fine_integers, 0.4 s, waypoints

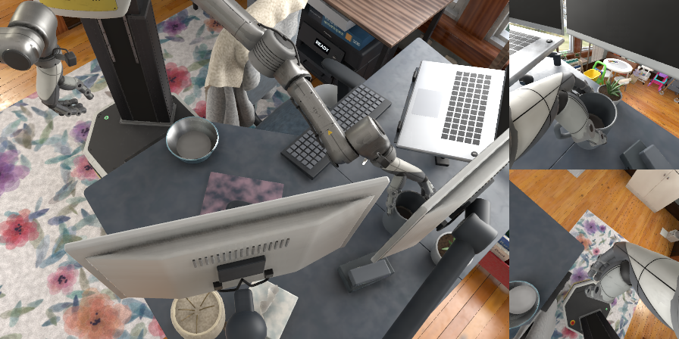R 440 87 256, -34 39 -85, 62 -59 -52, 20, tips 16 33 135, 25 69 135, 7 69 135, -12 69 131. L 619 923 119, 68 14 -72, 21 -98 0, 80, tips 11 -3 134, 25 -99 135, 7 -101 135, -12 -99 131. Camera 1067 512 1095, -48 1 -88, -5 100 3
43991,8676,25564,-24066,-10138,2309,2001,1561,3292,13455,2508,6890,13512,685,6937,13533,-1151,6892,13132,61855,92348,11917,-28327,-2970,-11340,8047,1079,-323,13436,2506,-9882,13546,658,-10097,13543,-1151,-9886,13106

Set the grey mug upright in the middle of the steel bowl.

43929,8631,25595,-24062,-10142,2298,1980,1509,3282,13453,2512,6895,13511,686,6920,13526,-1149,6898,13130,64316,79549,15167,-29657,3504,-12043,6663,1287,-4669,12832,2368,-7530,13459,643,-8631,13436,-1140,-9261,13115
